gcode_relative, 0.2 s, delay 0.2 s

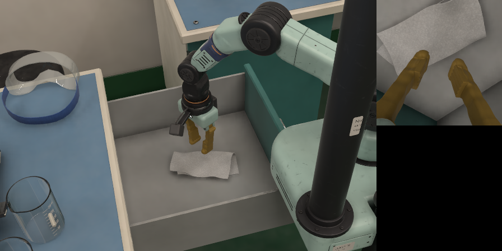R 308 258 58, 0 -1 -100, 89 46 0, 27. Camera -449 408 889, 70 -11 -71, -23 -97 -7

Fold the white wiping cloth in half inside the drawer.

G91 G1 X-0.8 Y0.0 Z-0.2 A0.0 B0.0 C7.2 S24.3
